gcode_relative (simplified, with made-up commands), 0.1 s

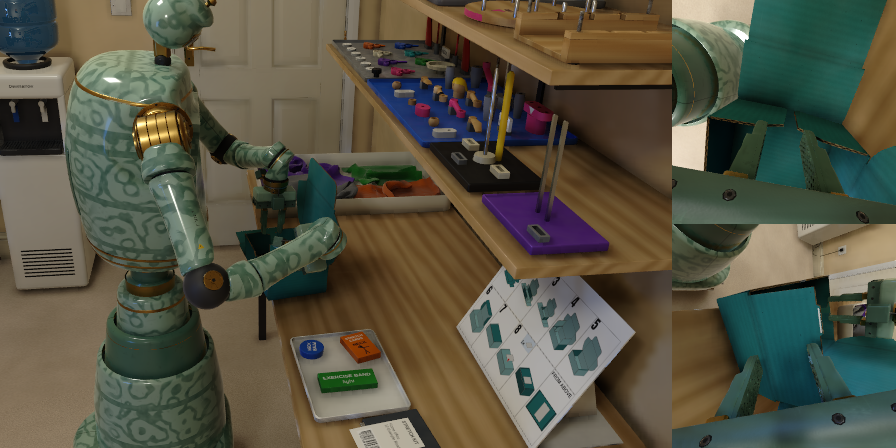R 363 -150 873, -16 77 -61, -13 60 79, 48. L 330 111 822, -7 -1 -100, 99 15 -7, 36. Base. Camera 117 -1636 1689, 20 88 -43, 98 -20 4

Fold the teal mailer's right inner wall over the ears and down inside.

T1 G91 G1 X3.3 Y5.7 Z-9.1 A-0.5 B0.0 C-1.0 S63.8
T2 G91 G1 X0.0 Y0.0 Z0.0 A0.0 B0.0 C0.0 S37.5
